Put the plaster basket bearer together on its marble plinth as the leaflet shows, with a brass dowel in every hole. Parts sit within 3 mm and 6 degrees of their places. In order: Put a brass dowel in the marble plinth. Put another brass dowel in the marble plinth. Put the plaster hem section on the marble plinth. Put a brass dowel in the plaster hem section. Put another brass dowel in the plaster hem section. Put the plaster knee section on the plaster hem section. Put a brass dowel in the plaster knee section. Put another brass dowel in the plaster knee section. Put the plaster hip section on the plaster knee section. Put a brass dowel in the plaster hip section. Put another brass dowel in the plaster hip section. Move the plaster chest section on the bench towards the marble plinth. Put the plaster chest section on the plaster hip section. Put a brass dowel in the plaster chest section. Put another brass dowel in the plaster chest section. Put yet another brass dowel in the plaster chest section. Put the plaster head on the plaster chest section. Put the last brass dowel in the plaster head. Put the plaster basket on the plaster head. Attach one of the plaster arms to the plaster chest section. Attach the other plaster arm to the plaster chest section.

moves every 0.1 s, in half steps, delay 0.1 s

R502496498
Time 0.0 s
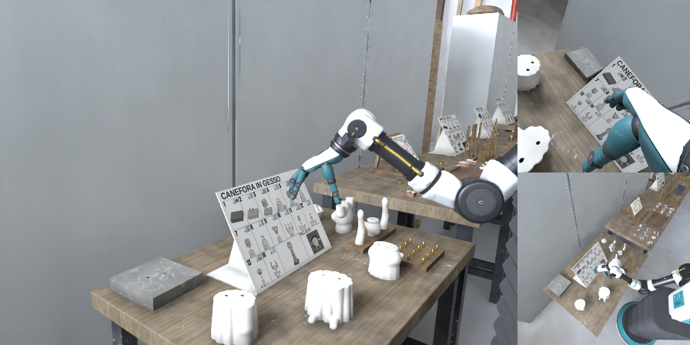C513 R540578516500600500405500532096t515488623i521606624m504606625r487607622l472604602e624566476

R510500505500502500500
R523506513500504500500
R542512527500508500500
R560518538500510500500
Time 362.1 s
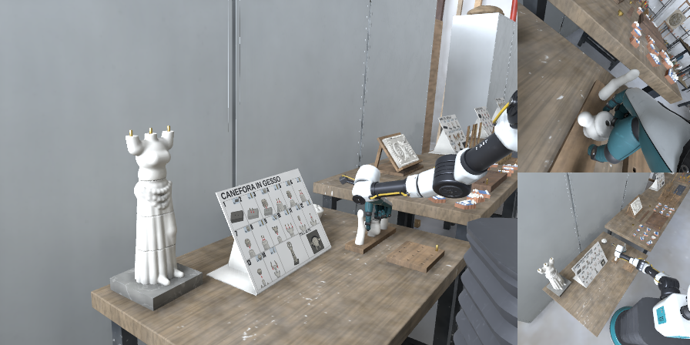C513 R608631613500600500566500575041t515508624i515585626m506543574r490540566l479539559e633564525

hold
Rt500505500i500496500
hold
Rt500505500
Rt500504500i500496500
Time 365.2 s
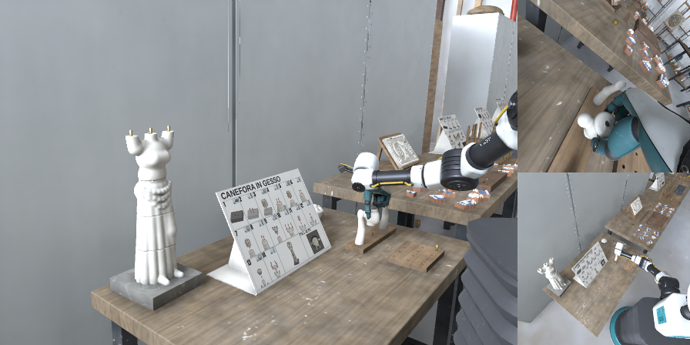C513 R605619613500600500566499575024t515519624i515571625m507545562r490543556l478541551e639560529

R413406479498492498500t501514498i502486497
R411404475498490498500t501516497i502485496
R414402471498488498500t501517497i502483496
R416402465498486500500t501518496
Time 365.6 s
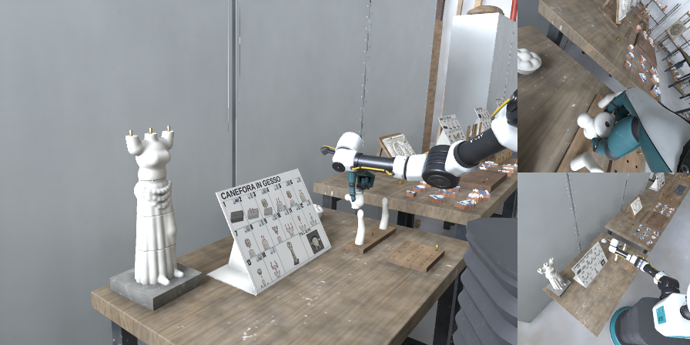C513 R588601609503600499561499579023t514519624i515570625m507545562r490543556l478541551e626558528

R418400461498486500500
R420400459500486502500
R420400457500484502500
R422400457500482502500
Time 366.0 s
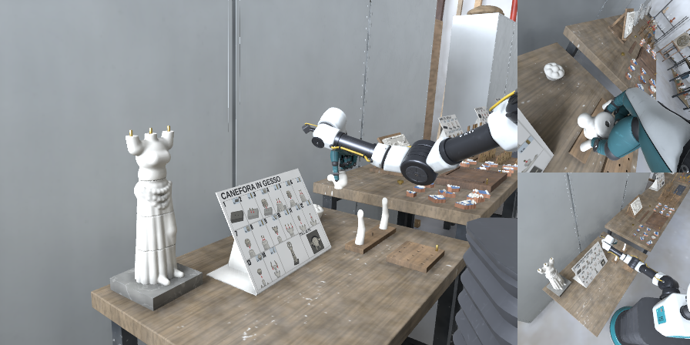C513 R570581602503600498553500585023t514520624i515570625m507545562r490543556l478541551e611554525

R420398457500482502500
R424400457502482502500
R428402458502482502500
R434408458502482502500
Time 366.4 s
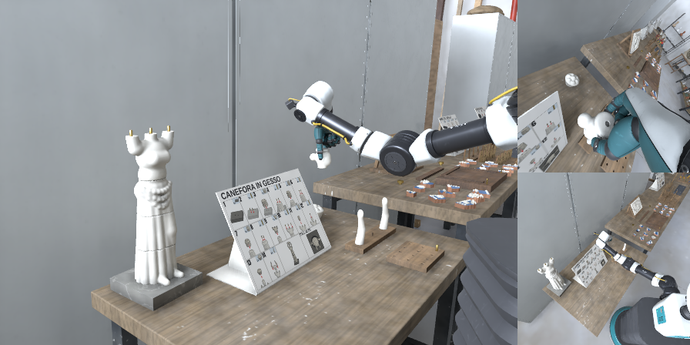C513 R554561594502600499542500591023t514520624i515570625m507545562r490543556l478541551e595547520

R448426465502484502500
R462442474502488502500
R481466485
R494484494
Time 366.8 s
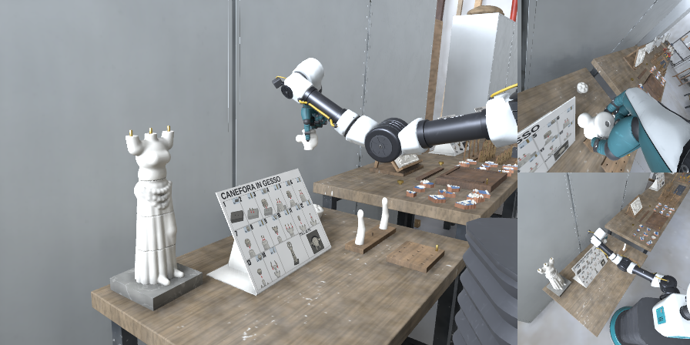C513 R542546587501600500532500595023t514520624i515570625m507545562r490543556l478541551e585538515

hold
hold
hold
B501501499
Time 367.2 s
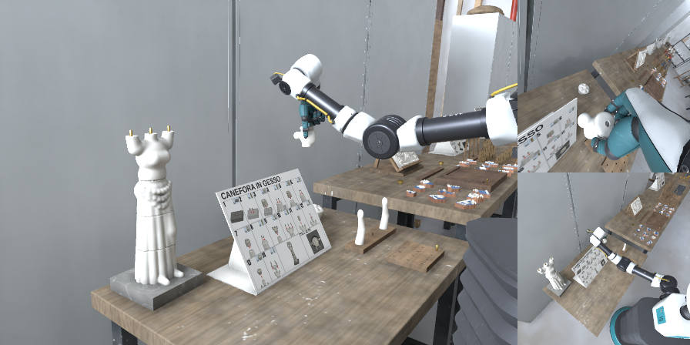C513 R541544587501600500531500595023t514520624i515570625m507545562r490543556l478541551e583536514

B503506497
B506513495
B510519492
B514526490
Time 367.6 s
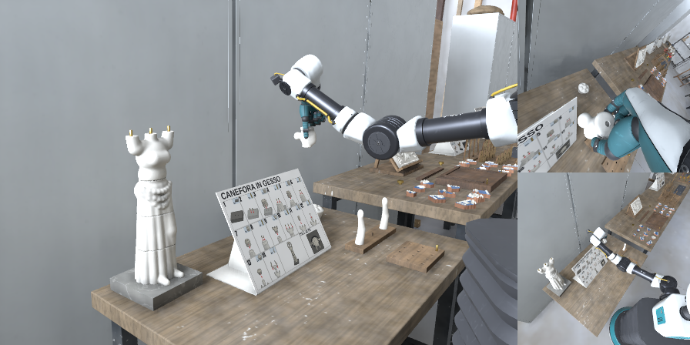C513 R541545586500600500532500595023t514520624i515570625m507545562r490543556l478541551e582536512

B517532487
B520537485
B523542483
B525547480
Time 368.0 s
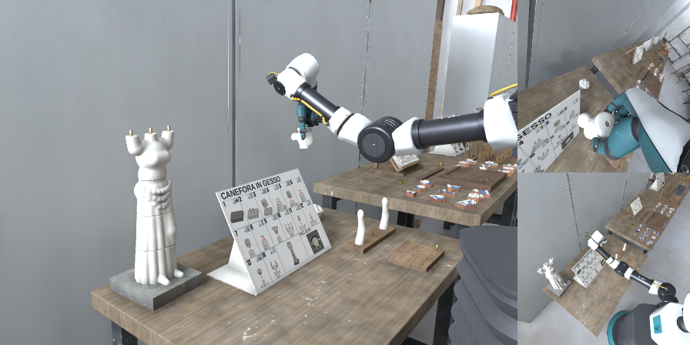C513 R538544578500600500535500594023t514520624i515570625m507545562r490543556l478541551e577536502

B527550478
B530554477
B531557477
B533560475
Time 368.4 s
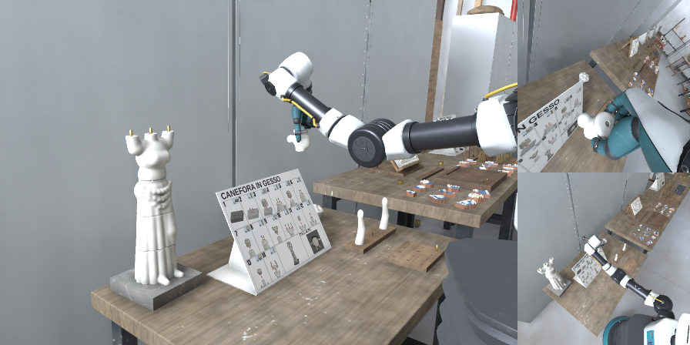C513 R533544563500600500542500591023t514520624i515570625m507545562r490543556l478541551e567536486

B534561475
B535563474
B534562474
B533561474
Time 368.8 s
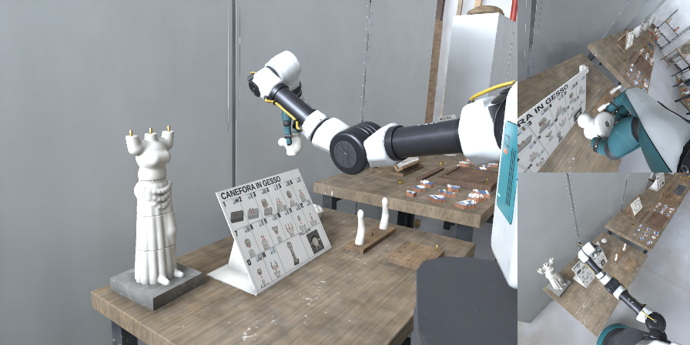C513 R527545549500600500548500588023t514520624i515570625m507545562r490543556l478541551e553536468

B533561474
B532559475
B531556476
B529553478
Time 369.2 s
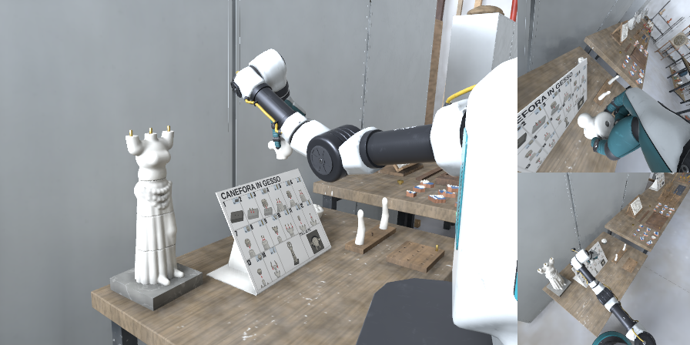C513 R518544532500600500555500583023t514520624i515570625m507545562r490543556l478541551e539536451

B527549480
B524544482
B521540483
B518535485
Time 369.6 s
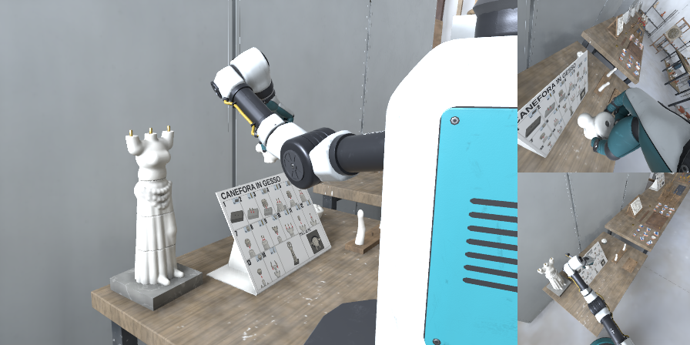C513 R510544521501600500560500580023t514520624i515570625m507545562r490543556l478541551e526536438

B516529488
B512522491
B509516493
B505510496
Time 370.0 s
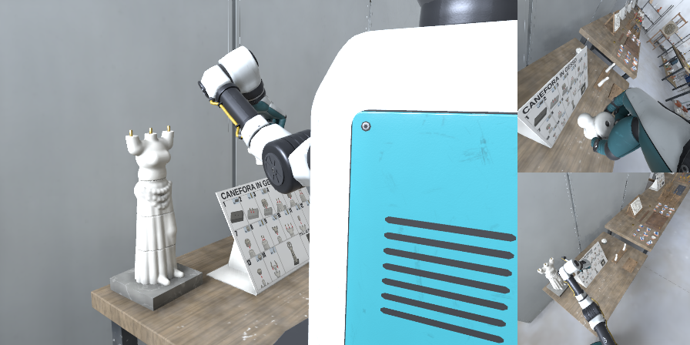C513 R504544513501600500564499577023t514520624i515570625m507545562r490543556l478541551e518536431

B502504498
B504501498
Rt503518496 B511501496
B519501493
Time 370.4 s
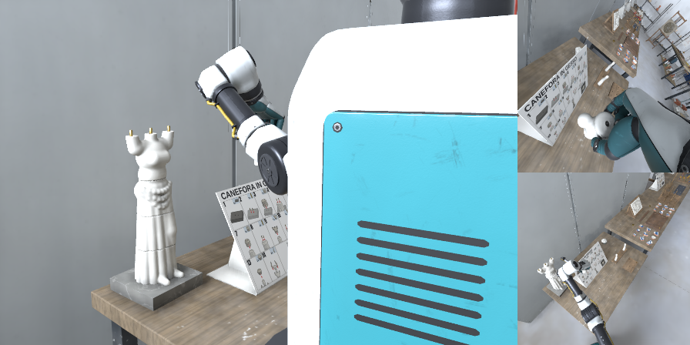C513 R504544512500600500564500577023t514520624i515570625m507545562r490543556l478541551e516536429

B526502491
B531503489
B536503487
B541503485
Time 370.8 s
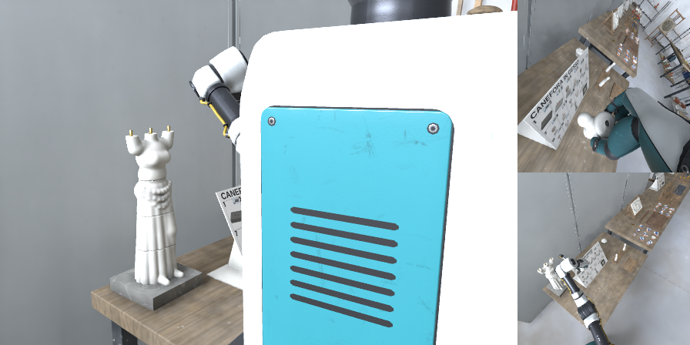C513 R499544518500600500566500575023t515520624i515570625m507545562r490543556l478541551e509536434

B543503483
B544504483
Rt501517496 B544504484
B543503484
